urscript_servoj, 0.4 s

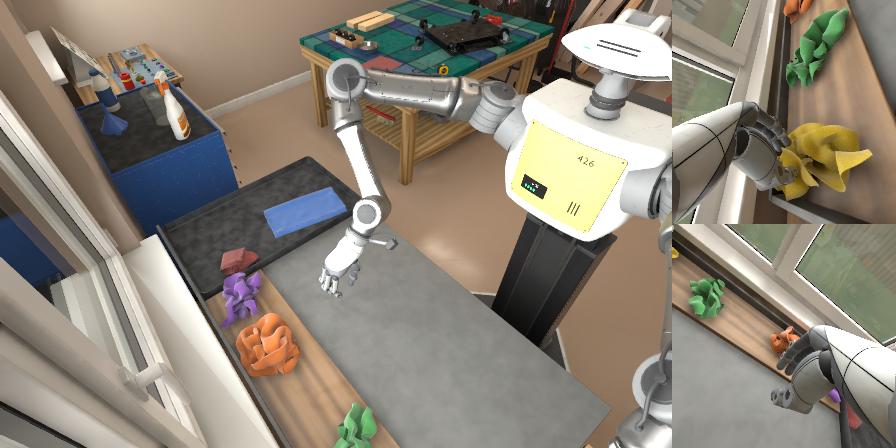R joints 92 65 -125 124 24 -50 114, 605 -227 184, 0 0 -100, 100 0 0, 30, tips 15 28 134, 25 74 135, 7 74 135, -11 74 132. L joints 77 42 -127 53 28 13 53, 839 302 82, 32 21 -92, -55 83 0, 32, tips 15 -26 134, 25 -74 136, 7 -74 135, -11 -75 131. Torso joints 792. Base. Camera 934 294 1061, -37 -59 -72, -81 59 -7
servoj([1.6098, 1.1298, -2.1784, 2.1705, 0.4189, -0.8722, 1.9912]) # right
rq_move(181) # right
set_thumb([0.015, 0.028, 0.134]) # right
set_index([0.025, 0.074, 0.135]) # right
set_middle([0.007, 0.074, 0.135]) # right
set_ring([-0.011, 0.074, 0.132]) # right
servoj([1.3387, 0.7379, -2.2107, 0.9330, 0.4920, 0.2260, 0.9221]) # left
rq_move(177) # left
set_thumb([0.015, -0.026, 0.134]) # left
set_index([0.025, -0.074, 0.136]) # left
set_middle([0.007, -0.074, 0.135]) # left
set_ring([-0.011, -0.075, 0.131]) # left
set_torso([0.792])
set_base([0.000, 0.000, 0.0000])

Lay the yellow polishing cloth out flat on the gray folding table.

rq_move(179) # right
set_thumb([0.014, 0.027, 0.134]) # right
set_middle([0.007, 0.075, 0.135]) # right
rq_move(210) # left
set_thumb([0.016, -0.031, 0.135]) # left
set_index([0.025, -0.064, 0.136]) # left
set_middle([0.007, -0.065, 0.136]) # left
set_ring([-0.011, -0.069, 0.131]) # left
set_base([0.000, 0.000, 0.0001])
